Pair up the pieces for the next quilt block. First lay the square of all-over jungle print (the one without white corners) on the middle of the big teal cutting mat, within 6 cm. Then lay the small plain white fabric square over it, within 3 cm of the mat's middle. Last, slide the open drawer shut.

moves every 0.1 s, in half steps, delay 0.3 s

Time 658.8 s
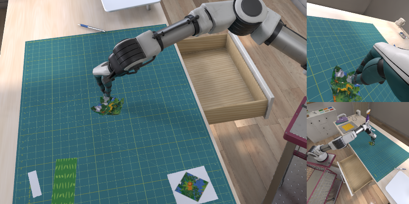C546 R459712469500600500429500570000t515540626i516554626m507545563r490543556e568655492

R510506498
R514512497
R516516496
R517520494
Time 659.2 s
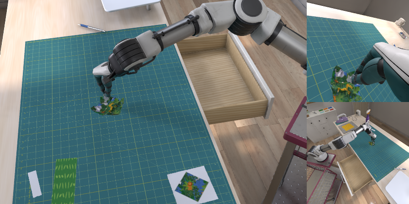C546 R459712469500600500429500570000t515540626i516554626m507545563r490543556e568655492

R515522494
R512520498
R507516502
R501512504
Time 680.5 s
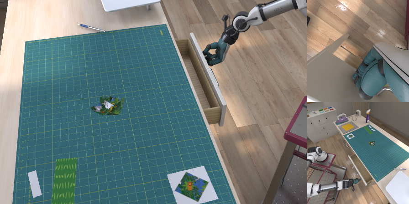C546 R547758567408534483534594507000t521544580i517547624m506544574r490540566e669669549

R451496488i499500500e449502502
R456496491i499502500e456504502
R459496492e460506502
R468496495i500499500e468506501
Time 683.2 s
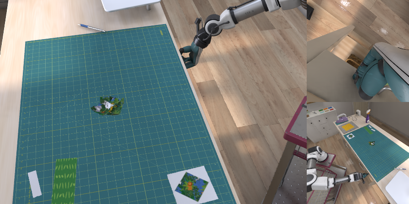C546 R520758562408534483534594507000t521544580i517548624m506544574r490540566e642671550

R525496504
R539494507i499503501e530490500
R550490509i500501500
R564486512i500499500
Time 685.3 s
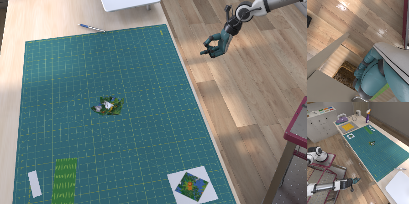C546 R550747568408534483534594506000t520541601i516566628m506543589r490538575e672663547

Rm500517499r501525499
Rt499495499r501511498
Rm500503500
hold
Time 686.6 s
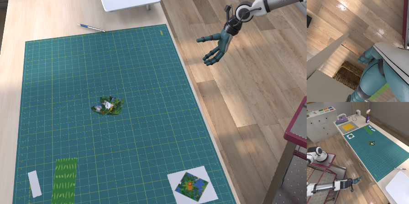C546 R550747568408534483534594506096t515488623i521601626m504606625r488607621e672663547

hold
hold
hold
hold
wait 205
done
